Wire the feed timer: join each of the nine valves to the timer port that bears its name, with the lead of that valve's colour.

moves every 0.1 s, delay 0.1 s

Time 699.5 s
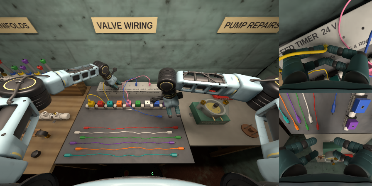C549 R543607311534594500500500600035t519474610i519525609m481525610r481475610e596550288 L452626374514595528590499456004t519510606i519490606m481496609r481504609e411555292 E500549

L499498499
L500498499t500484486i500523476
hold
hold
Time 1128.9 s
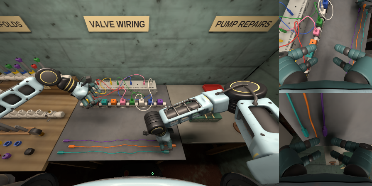C549 R537636282543590500500500600022t519481610i519519609m481519609r481481609e584560293 L445598322557581515526500403037t519527611i519473611m481474611r481527611e375563248 E500549

hold
hold
hold
R499505500t500502499i500498499m500498499r500502499
R498510500500499500500t500506496i500491495m500492495r500508495
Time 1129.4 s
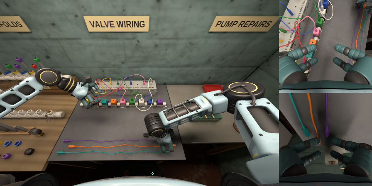C549 R537636281544590500499500600021t519481609i519518609m481519609r481481609e584560293 L445598322557581515526500403037t519527611i519473611m481474611r481527611e375563248 E500549

R496517500t500503498i500496498m500496498r500503498
R496522499t500506497i500491495m500491495r500509495
R497522499t500500501i500499501m500499501r500501501
R498519499t500499502i500503503m500502503r500498503
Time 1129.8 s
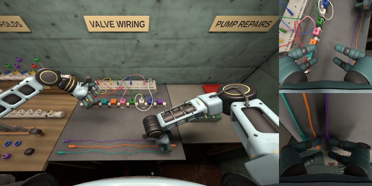C549 R536643282544590500499501600008t519487606i519511605m481512605r481489605e581564293 L445598322557581515526500404037t519527611i519473611m481474611r481527611e375563248 E500549

R500514499r500495504
R501509499
R501505499t500499501m500502501
Ri500503502
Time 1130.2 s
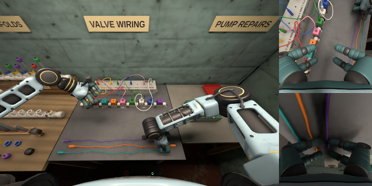C549 R536646282544590500498500600013t519485608i519514607m481515609r481484609e581566294 L445598322557581516526500403037t519527611i519473611m481474611r481527611e375563249 E500549

Rt500498502
hold
Rt500497503i500503503
Ri500504503
Rt500503502i500497502m500495500r500505500
hold
